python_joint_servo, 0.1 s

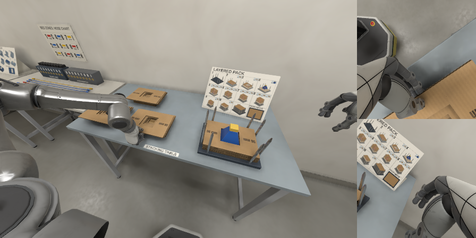R joints 58 102 -51 128 71 -58 58, 581 -433 264, 8 1 -100, 99 -8 8, 56, tips 13 15 134, 26 87 135, 7 87 135, -11 43 71. L joints 72 86 -86 123 -109 58 58, 518 333 56, 82 -3 -57, 57 -3 82, 4, tips 16 -37 133, 26 -58 135, 7 -58 135, -11 -43 67. Torso joints 696. Base. Head 14 41. Camera 136 20 553, 73 19 -66, 25 -97 0
right.servo_j([1.004, 1.783, -0.890, 2.228, 1.232, -1.018, 1.019])
right.gripper.move(0.056)
right.move_thumb(0.013, 0.015, 0.134)
right.move_index(0.026, 0.087, 0.135)
right.move_middle(0.007, 0.087, 0.135)
right.move_ring(-0.011, 0.043, 0.071)
left.servo_j([1.253, 1.495, -1.507, 2.154, -1.910, 1.016, 1.013])
left.gripper.move(0.004)
left.move_thumb(0.016, -0.037, 0.133)
left.move_index(0.026, -0.058, 0.135)
left.move_middle(0.007, -0.058, 0.135)
left.move_ring(-0.011, -0.043, 0.067)
torso.move(0.696)
base.move(0.000, 0.000, 0.000)
head.move(0.250, 0.721)

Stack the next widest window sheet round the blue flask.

right.servo_j([1.004, 1.784, -0.890, 2.229, 1.232, -1.018, 1.020])
right.move_index(0.026, 0.087, 0.136)
right.move_middle(0.007, 0.086, 0.135)
right.move_ring(-0.011, 0.043, 0.070)
left.servo_j([1.227, 1.528, -1.494, 2.235, -2.034, 0.988, 1.112])
left.gripper.move(0.000)
left.move_thumb(0.018, -0.059, 0.126)
left.move_index(0.023, -0.046, 0.130)
left.move_middle(0.006, -0.046, 0.129)
left.move_ring(-0.011, -0.043, 0.064)
head.move(0.248, 0.722)
